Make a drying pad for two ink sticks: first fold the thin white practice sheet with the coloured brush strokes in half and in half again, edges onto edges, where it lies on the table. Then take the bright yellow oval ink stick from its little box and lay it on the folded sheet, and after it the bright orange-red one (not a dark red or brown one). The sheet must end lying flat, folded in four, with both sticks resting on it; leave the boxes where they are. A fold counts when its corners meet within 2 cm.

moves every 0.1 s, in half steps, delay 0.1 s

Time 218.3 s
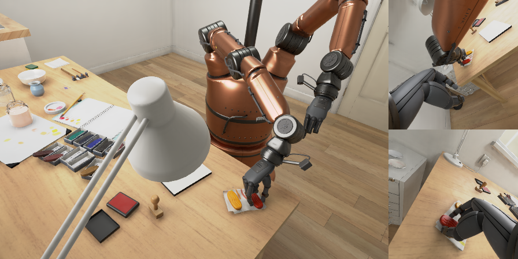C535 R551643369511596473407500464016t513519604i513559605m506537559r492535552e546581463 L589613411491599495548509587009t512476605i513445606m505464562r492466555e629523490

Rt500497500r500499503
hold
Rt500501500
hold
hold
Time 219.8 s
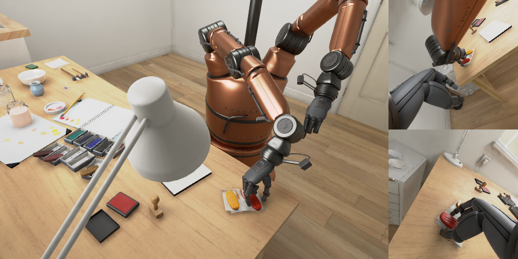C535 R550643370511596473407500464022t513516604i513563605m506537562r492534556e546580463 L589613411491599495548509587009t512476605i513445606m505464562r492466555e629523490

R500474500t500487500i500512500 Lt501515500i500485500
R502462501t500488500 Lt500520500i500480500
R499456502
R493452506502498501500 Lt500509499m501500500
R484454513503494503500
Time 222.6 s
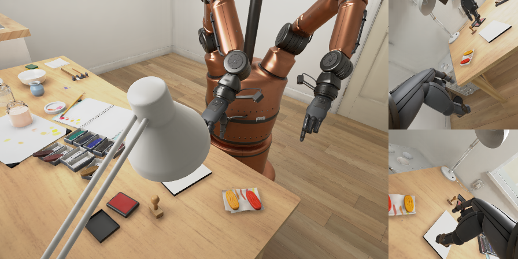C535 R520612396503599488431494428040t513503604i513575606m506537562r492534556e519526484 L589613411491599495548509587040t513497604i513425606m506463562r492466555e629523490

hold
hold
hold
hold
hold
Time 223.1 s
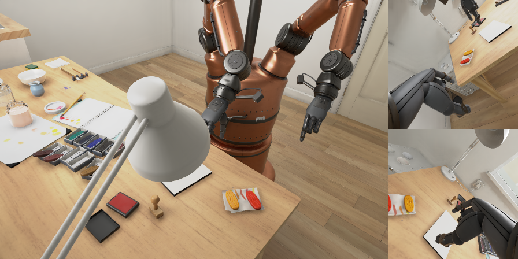C535 R520612396503599488431494428040t513503604i513575606m506537562r492534556e519526484 L589613411491599495548509587040t513497604i513425606m506463562r492466555e629523490

done
